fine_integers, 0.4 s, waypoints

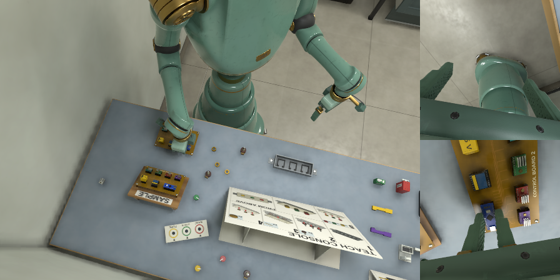R 177 -350 854, 0 0 -100, -65 76 0, 17. L 372 176 889, 0 0 -100, 0 -100 0, 110. Base. Camera 537 -482 1896, -29 20 -94, 56 83 0
17737,-35019,85447,-10910,29417,30,1734,37183,17631,88904,31412,-4,-38,11000,0,0,0

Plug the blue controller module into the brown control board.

17824,-35064,84666,-11021,29351,1,882,37229,17582,88906,31416,-1,-6,11000,3,-34,8
